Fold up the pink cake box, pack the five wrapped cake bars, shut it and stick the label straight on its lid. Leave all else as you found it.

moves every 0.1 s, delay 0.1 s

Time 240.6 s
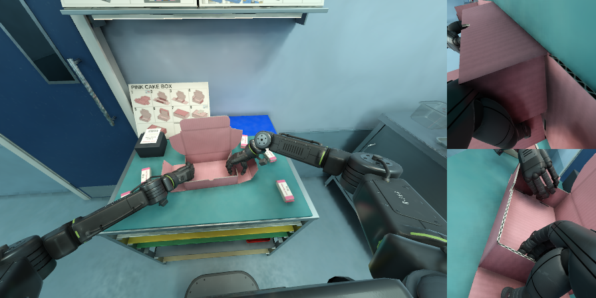C545 R518637352498599483401500514038t512514604i518564605m503565605r490569601l473576589e593578308 L462638355482551584402499480000t507467603i517458604m505457605r489457601l477458591e396599264 E495546

R498464500r500499501
R500455501500500502500t501497500i500503500m500503500r500500501l502497502
R512449503504500512500t501492500i500508500m500507500r500506501l501502501
R525449505509500523500t500497500i500503500m500503500r500502500l501499501
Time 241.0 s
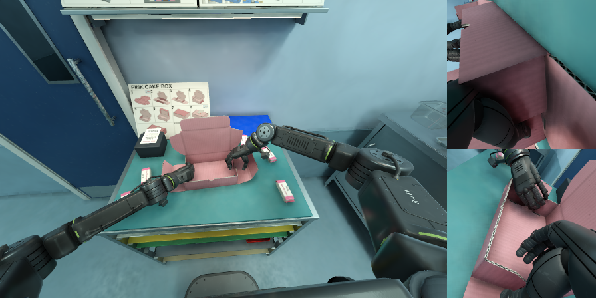C545 R519624352494599484401497514047t513510604i518569605m503569605r490570602l476573591e597573307 L462638355482551584402499480000t507467603i517458604m505457605r489457601l477458591e396598264 E495546

R536466506513499533500t500493500i500506500m500506500r500506500l501502500
R540487507515499536500t500490500i500509500m500510500r500509500l501506499e537522458
R537503508514500533500t500485500i500512501m500515500r500514500l500511496
R529510508512501527500t500487500i500512500m500513500l500509496
